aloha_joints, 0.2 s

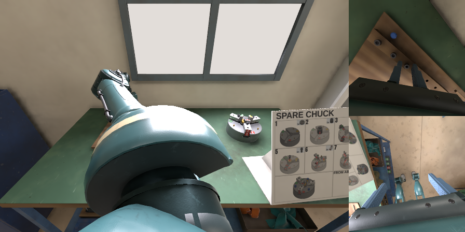R joints 107 18 -73 76 -79 115 -117, 475 -74 333, 0 0 -100, 0 -100 0, 110. L joints 80 117 -120 33 127 -74 18, -88 806 46, 1 0 -100, 95 31 1, 26. Torso joints 361. Base. Head 80 34. Camera 45 87 488, 15 82 -56, 98 -18 0
[1.400, 2.033, -2.099, 0.576, 2.210, -1.285, 0.315, 0.24, 1.865, 0.312, -1.266, 1.329, -1.371, 2.011, -2.036, 1.00, 0.361, 0.000, 0.000, 0.000, 1.391, 0.590]

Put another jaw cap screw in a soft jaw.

[1.400, 2.034, -2.099, 0.576, 2.211, -1.285, 0.315, 0.06, 1.865, 0.312, -1.266, 1.329, -1.372, 2.011, -2.036, 1.00, 0.361, 0.000, 0.000, 0.000, 1.389, 0.590]
